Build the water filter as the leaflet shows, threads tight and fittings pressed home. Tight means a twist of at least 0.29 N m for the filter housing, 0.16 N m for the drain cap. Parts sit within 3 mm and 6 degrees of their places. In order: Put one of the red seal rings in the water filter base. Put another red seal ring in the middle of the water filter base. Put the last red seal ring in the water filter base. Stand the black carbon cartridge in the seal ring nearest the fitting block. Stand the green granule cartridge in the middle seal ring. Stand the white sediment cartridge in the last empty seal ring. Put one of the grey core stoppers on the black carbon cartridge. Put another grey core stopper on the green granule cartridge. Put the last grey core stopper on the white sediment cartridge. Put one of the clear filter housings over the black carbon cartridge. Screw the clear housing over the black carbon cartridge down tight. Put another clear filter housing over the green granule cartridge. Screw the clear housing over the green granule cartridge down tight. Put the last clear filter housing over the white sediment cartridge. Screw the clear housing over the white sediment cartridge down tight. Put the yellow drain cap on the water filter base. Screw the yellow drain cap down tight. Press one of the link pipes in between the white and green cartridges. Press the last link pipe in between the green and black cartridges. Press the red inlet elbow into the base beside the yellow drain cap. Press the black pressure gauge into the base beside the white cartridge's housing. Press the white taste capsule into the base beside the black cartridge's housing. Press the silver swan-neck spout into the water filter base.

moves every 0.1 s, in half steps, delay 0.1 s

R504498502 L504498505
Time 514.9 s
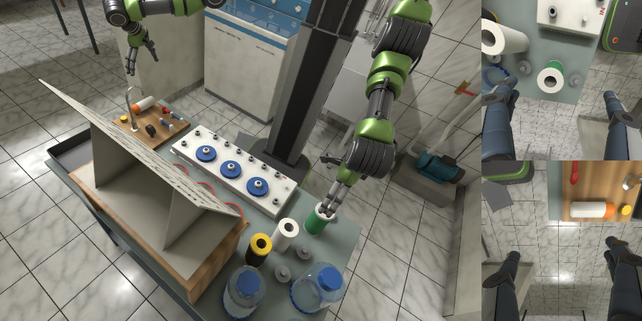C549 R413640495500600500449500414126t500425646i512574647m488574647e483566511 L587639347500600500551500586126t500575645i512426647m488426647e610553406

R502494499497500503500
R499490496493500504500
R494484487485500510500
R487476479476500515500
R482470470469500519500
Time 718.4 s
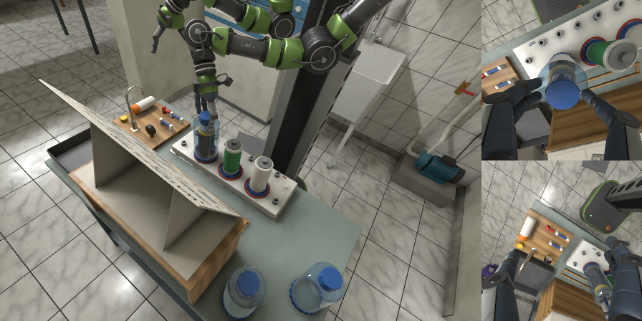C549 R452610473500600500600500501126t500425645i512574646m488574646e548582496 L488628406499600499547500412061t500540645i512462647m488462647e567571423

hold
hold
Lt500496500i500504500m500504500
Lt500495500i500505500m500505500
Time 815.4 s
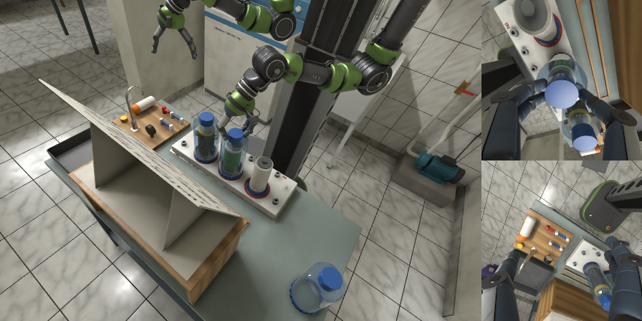C549 R452610473500600500600500501126t500425645i512574646m488574646e548582496 L512629389500600500411500454046t500534645i512470647m488471647e610584421

Lm500492500
Li500497500m500497500
Lt500501500
L504500501500492500500i500501500
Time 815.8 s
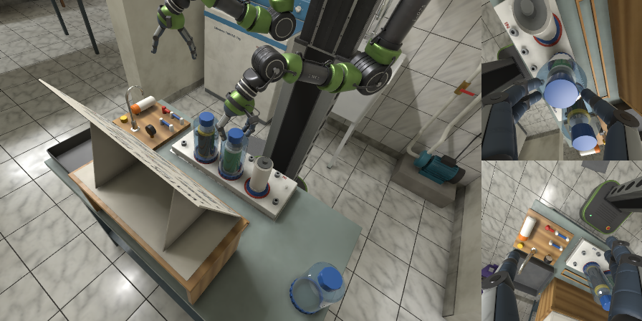C549 R452610473500600500600500501126t500425645i512574646m488574646e548582496 L512629389500600500411500454061t500539646i512460647m488461647e610584421

L504500501500478500500
L504500501500456500500
L501498501500434500500
L501498501500418500500
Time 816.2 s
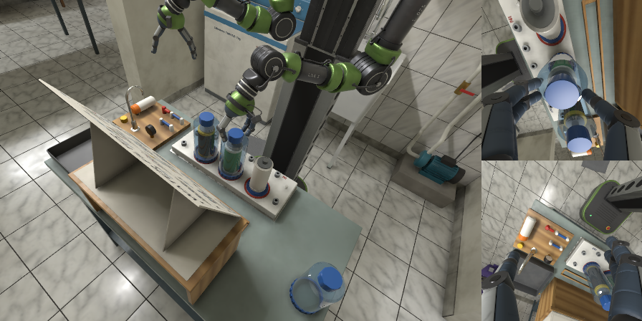C549 R452610473500600500600500501126t500425645i512574646m488574646e548582496 L513629389500600501418500442062t500540646i512461647m488461647e610584421

L501498501499410501500
L501498501499406501500
L500498500499404501500
L500498500499402499500
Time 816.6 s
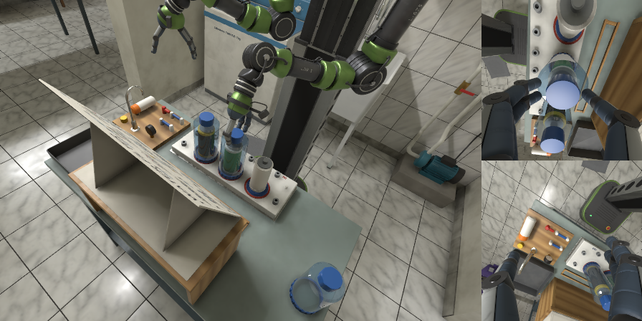C549 R452610473500600500600500501126t500425645i512574646m488574646e548582496 L513629389499600501454500411062t500540645i512461647m488461647e606583421

L500498500499402499500
L501498501499404499500
L501498501499404499500
L501498501500412500500
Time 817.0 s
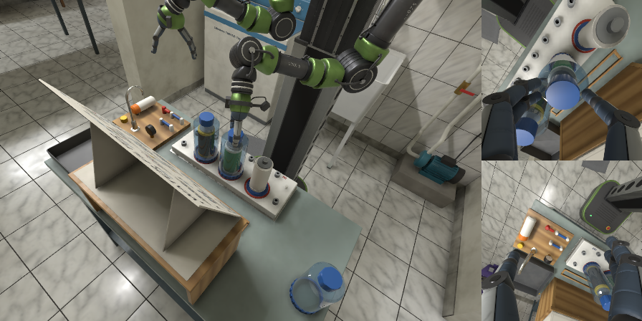C549 R452610473500600500600500501126t500425645i512574646m488574646e548582496 L513629389499600500505500400062t500540645i512461647m488461647e598582420

L503498500500426500500
L503498500500442500500
L503498500499456499500
L503498500499470499500
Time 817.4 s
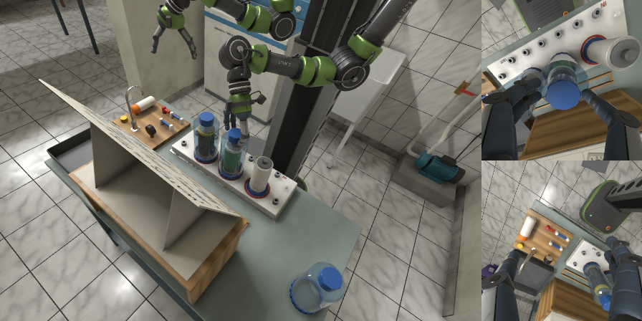C549 R452610473500600500600500501126t500425645i512574646m488574646e548582496 L512629389499600500543500410062t500540645i512461647m488461647e591581419

hold
hold
hold
Lt500495500i500505500m500505500
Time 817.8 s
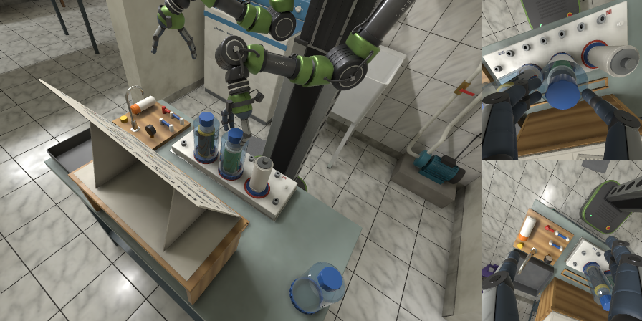C549 R452610473500600500600500501126t500425645i512574646m488574646e548582496 L512629389500600499552500415062t500540645i512461647m488461647e589580418

hold
Lt500495500i500505500m500505500
Lt500495500i500505500m500505500
Lt500495500i500505500m500505500
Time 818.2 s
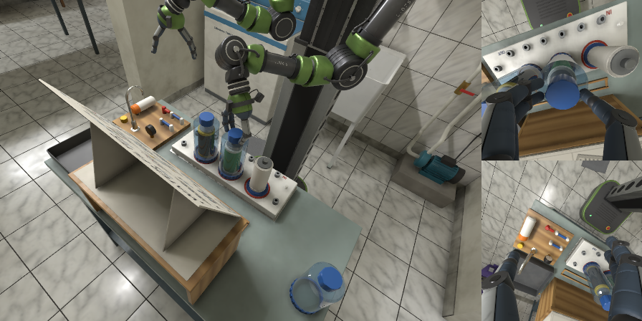C549 R452610473500600500600500501126t500425645i512574646m488574646e548582496 L512629389500600499552500415052t500535646i512466647m488466647e588580418

Lt500495500i500505500m500505500
Lt500501500i500506500m500505500
Lt500501500i500506500m500506500
Li500506500m500506500
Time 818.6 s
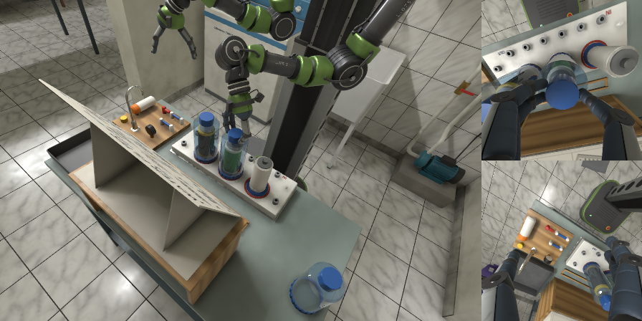C549 R452610473500600500600500501126t500425645i512574646m488574646e548582496 L513629389500600499552500415044t500533646i512471647m488472647e588580418

Lt500499500i500501500m500501500
Lt500493499i500504499m500504499
Lt500486497i500508498m500507498
Lt500483495i500512496m500511496
hold
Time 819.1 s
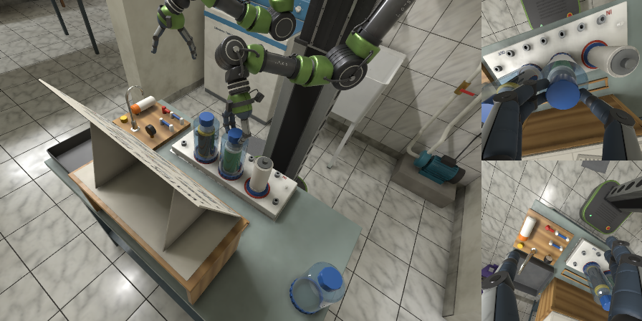C549 R452610473500600500600500501126t500425645i512574646m488574646e548582496 L512629389500600499552499415041t500532646i512473647m488474647e588580418

L501500501500504500500t500484496i500513496m500513496
L501500501500512500500m500513497
L501500501500522500500
L501500501500530500500
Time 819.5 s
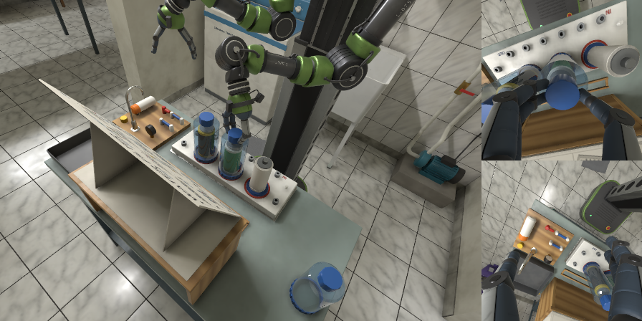C549 R452610473500600500600500501126t500425645i512574646m488574646e548582496 L512629389500600499551500414040t500531645i512474646m488474646e589580418

L501500501500542500500
L501500501501558501500
L501500501501572501500
L501500501500578500500
